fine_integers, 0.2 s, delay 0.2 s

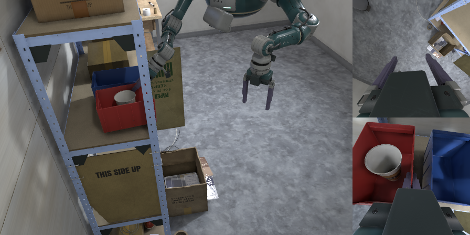R 509 -234 651, 56 -47 -68, -66 -75 -3, 3. L 396 296 704, 0 0 -100, 0 -100 0, 80. Camera 1305 632 1379, -62 -49 -61, -58 81 -6
50881,-23433,65062,24929,-9514,10982,287,39611,29552,70364,-31403,-5,-10,8000

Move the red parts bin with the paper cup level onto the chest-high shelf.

53594,-26099,63952,24496,-10133,11054,0,39638,29538,70395,-31416,-4,2,8000
